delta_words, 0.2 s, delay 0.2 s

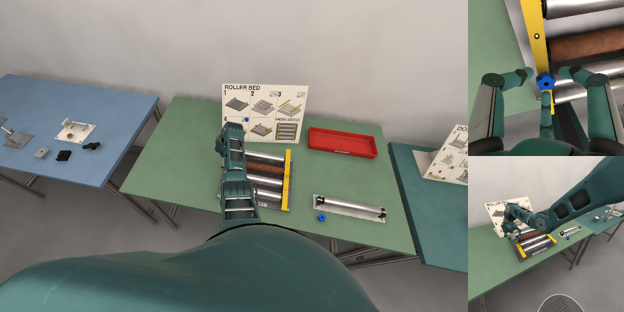R -18 775 483, 13 98 -16, 63 -21 -75, 47, tips 0 -31 153, 28 16 152, -27 16 152. Base. Camera 861, 0 83 56, 100 0 0

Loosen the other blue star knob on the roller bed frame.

R near 1 ccw 25 close 22t500510500i491495500m507496500 B500500500
